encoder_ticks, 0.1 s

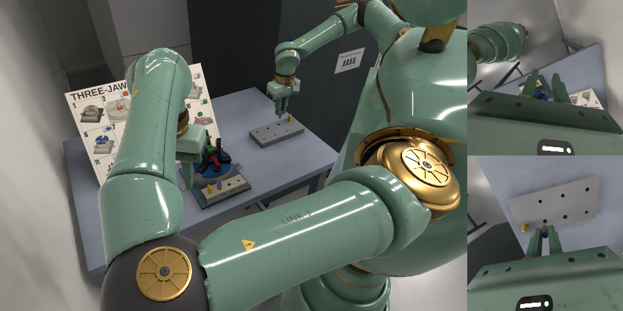R joints 107 69 -124 118 -120 80 -118, 385 -340 85, 0 0 -100, 57 82 0, 14. L joints 109 59 -90 118 144 -121 28, 400 262 277, -1 0 -100, 96 28 -1, 28. Torso joints 368. Base. Camera 136 562 685, 33 -67 -67, -90 -44 0
3262,2828,638,3389,683,2954,701,14,3293,2721,1029,3394,3689,673,2362,28,368,0,0,2048

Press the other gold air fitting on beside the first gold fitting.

3265,2808,648,3402,683,2965,727,0,3293,2722,1029,3393,3688,673,2361,28,368,0,0,2048
